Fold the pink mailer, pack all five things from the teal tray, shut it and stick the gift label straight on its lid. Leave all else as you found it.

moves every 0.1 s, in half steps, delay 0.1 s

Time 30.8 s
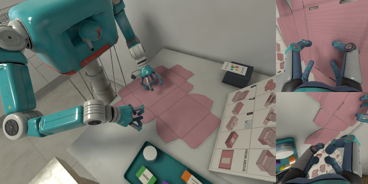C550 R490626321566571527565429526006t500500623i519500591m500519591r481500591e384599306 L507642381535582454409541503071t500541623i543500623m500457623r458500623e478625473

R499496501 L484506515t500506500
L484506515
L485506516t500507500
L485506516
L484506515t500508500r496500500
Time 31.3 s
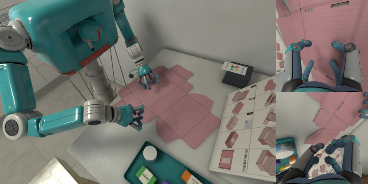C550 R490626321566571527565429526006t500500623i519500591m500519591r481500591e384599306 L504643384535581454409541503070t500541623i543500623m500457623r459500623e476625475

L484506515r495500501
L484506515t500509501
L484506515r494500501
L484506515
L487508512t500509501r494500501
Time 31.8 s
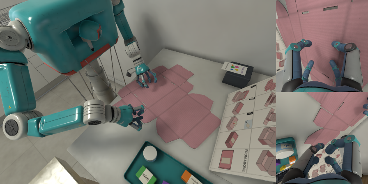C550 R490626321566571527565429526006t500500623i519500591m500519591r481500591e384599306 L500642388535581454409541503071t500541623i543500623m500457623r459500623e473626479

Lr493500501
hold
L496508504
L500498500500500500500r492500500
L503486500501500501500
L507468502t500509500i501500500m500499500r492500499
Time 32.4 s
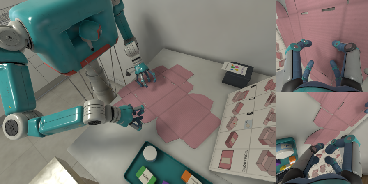C550 R490626321566571527565429526006t500500623i519500591m500519591r481500591e384599306 L500642388535582454409540503077t500547623i543500623m500457623r454500624e473626478

L531464501504504499500t500503500i502500500m500498500r498500500
L564478501510512496500t500499500i504500500m500496500
L586490502514516495500t500496500r502500500
L589490503516516494500t500498500i504500500m500496500r500500499
L586490502515516492500r499500500
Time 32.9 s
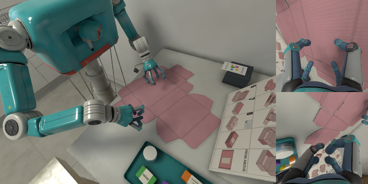C550 R490625321566571527565429526006t500500623i519500591m500519591r481500591e384599306 L515637389533585458410542514081t500548623i546500623m500454623r452500623e483623476

L588492504513516494500r499500500
L589492503514516495500t500503500i503500500m500497500r498500500
L589492500516516494500t500501500i501500500m500499500r499500500
L586494500516516494500t500504500i504500500m500496500r496500500
L585494501514516495500t500501500i501500500m500499500r499500500
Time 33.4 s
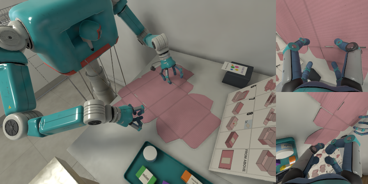C550 R490626321566571527565429526006t500500623i519500591m500519591r481500591e384599306 L539636389532588465417544534085t500550623i549500623m500451623r451500623e500614473

L586492502513516494500t500504500i505500500m500495500r496500500
L588490504515516492500t500501500i501500500m500499500r499500500
L588490504516516494500t500505500i505500500m500495500r495500500
L586492505514514495500i504500500m500496500
L572500505510510496500
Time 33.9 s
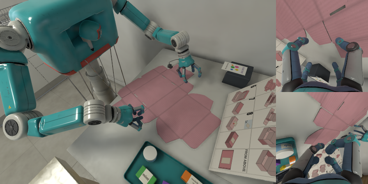C550 R490626321566571527565429526006t500500623i519500591m500519591r481500591e384599306 L563635389532591473426542552094t500554623i553500623m500447623r446500623e513602468

L552510507504506496500
L541516506
L537518504
L527514503
hold
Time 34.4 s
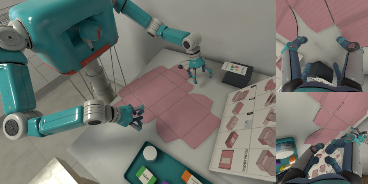C550 R490626321566571527566429526006t500500623i519500591m500519591r481500591e384599306 L577640391533591475428541556099t500556623i556500623m500444623r444500623e518595463

L501496501
hold
hold
L499498501
L499500501
L499502501
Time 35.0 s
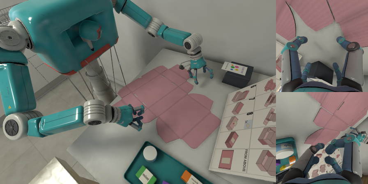C550 R490626321566571527565429526006t500500623i519500591m500519591r481500591e384599306 L578640391533591475428542556099t500556623i556500623m500444623r444500623e517595463

L497502500
L497504500
L499504501
L500502500
L499496501
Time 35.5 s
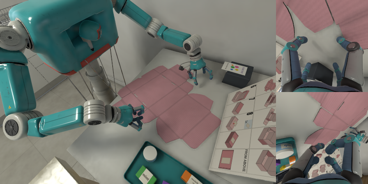C550 R490626321566571527565429526006t500500623i519500591m500519591r481500591e384599306 L578642391533591475428542556099t500556623i556500623m500444623r444500623e517596462

hold
hold
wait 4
L496498504
L492498510
L488498514
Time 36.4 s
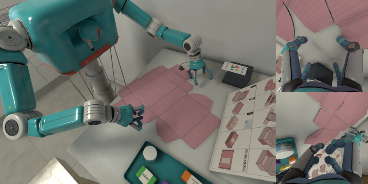C550 R490626321566571527565429526006t500500623i519500591m500519591r481500591e384599306 L577642391533591475428542556098t500555623i556500623m500444623r444500623e517596464

L487498515t500501499
L488498514
L487498512
L487498512t500502500
L487496512t500503500
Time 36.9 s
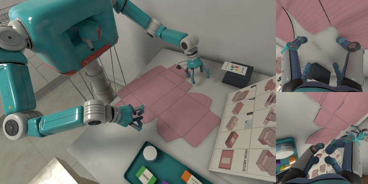C550 R490626321566571527565429526006t500500623i519500591m500519591r481500591e384599306 L574642394533591475428542556097t500555623i556500623m500444623r444500623e516598467

L488498514499498501500
L488498514t500503500
L488498514
L488498514
L487498515t500503500
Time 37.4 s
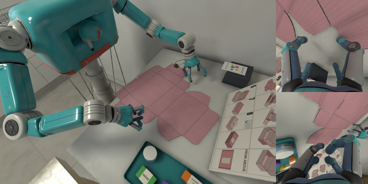C550 R490626321566571527565429526006t500500623i519500591m500519591r481500591e384599306 L571642398533591475428541555098t500555623i556500623m500444623r444500623e515601472

L485498513
L487498512t500503500
L487498512499500499500
L488498514t500504500
L488498514
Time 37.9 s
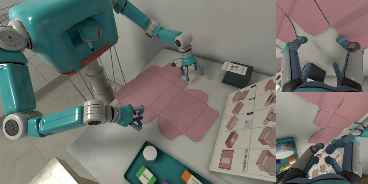C550 R490626321566571527565429526006t500500623i519500591m500519591r481500591e384599306 L568642401533591474428542555098t500555623i556500623m500444623r444500623e513603477

L492498510
hold
hold
L499500501
L493500504
L487498509
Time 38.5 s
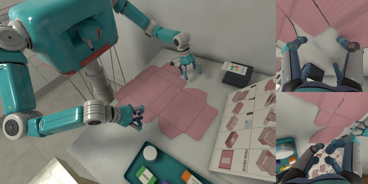C550 R490626321566571527565429526006t500500623i519500591m500519591r481500591e384599306 L567642402533591474428542555099t500556623i556500623m500444623r444500623e513603478

L484498512
L484498512
L484498512
L484498512
L485498511
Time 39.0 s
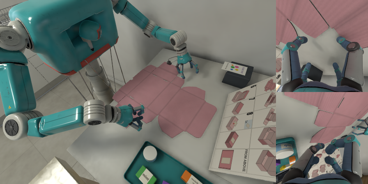C550 R490626321566571527565429526006t500500623i519500591m500519591r481500591e384599306 L562641405533591474428542555099t500556623i556500623m500444623r444500623e511605481

L485498511
L484498512
L484498512t500503499
L485498511
L485498511500502500500
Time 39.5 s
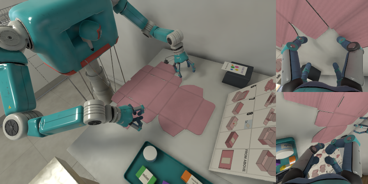C550 R490626321566571527565429526006t500500623i519500591m500519591r481500591e384599306 L559642408533591474428542555099t500557623i556500623m500444623r444500623e509607485

L484496512
L484496512
L490498507499500499500
L497498503
L499498501t500501500
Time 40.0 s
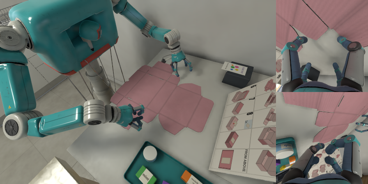C550 R490625321566571527565429526006t500500623i519500591m500519591r481500591e384599306 L555641410533591474428542556100t500557623i556500623m500444623r444500623e507608488

hold
L500496500
L501472499
L500444497t500500501i499500500m500501500r501500500
L473450495497508497500t500498501
L437476493494516497500t500496500
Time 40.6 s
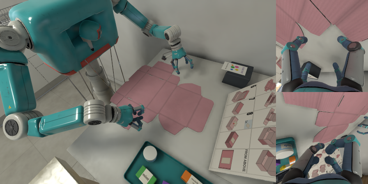C550 R490626321566571527565429526006t500500623i519500591m500519591r481500591e384599306 L555635410534590473429543556100t500558623i556500623m500444623r444500623e509606488

L420492492494520497500t500495500i494500500m500506500r505500500
L417496489494522497500t500499500i498500500m500502500r502500500
L417496489493522495500t500497500i494500500m500506500r506500500
L417496492493522495500t500501500i500500501m500500501r501500500
L415494493493524495500t500498500i496500500m500504500r504500500
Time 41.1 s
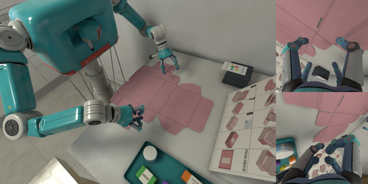C550 R490626321566571527565429526006t500500623i519500591m500519591r481500591e384599306 L531633407530587461444549567091t500553623i551500623m500449623r449500623e502611495

L413494493494524497500i501500500m500499500r499500500
L414496492496522496500t500497500i496500500m500504500r504500500
L414496492494522497500i501500500m500499500r499500500
L417494492493522495500
L420494492493522495500t500498500i501500500m500499500r499500500
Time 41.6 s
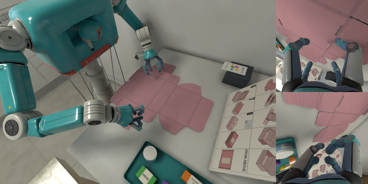C550 R490626321566571527565429526006t500500623i519500591m500519591r481500591e384599306 L508632404524583450462555574088t500551623i550500623m500450623r450500623e495615498

L418496491494522497500t500497500i494500500m500506500r506500500
L417496489494522497500t500499500i499500500m500501500r501500500
L420498481493520495500
L425500474493516498500
L429502470493514498500
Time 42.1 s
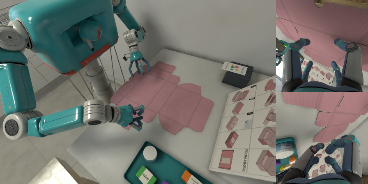C550 R490626321566571527565429526006t500500623i519500591m500519591r481500591e384599306 L488633401518580442477560576084t500549623i548500623m500452623r452500623e490618497

L431502469493514498500i501500500m500499500
L429502467493516498500
L425502465492516500500
L425502465492514500500
L428502466493514498500
